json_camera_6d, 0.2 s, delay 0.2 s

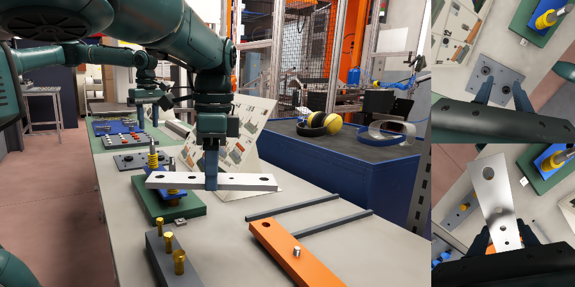R -7 60 503, -2 97 25, 3 -25 97, 56. L -227 -65 939, -1 97 26, -75 16 -64, 40. Base. Camera 337, 1 -97 -25
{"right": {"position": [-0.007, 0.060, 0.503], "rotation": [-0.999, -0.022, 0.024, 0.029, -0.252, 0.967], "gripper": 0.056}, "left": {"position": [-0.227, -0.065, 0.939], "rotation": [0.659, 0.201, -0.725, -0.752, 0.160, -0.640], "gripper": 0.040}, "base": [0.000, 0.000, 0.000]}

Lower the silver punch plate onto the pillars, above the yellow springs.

{"right": {"position": [-0.045, 0.020, 0.558], "rotation": [-0.884, 0.105, -0.456, -0.468, -0.227, 0.854], "gripper": 0.042}, "left": {"position": [-0.228, -0.065, 0.939], "rotation": [0.659, 0.200, -0.725, -0.752, 0.160, -0.640], "gripper": 0.040}, "base": [0.000, 0.000, 0.000]}
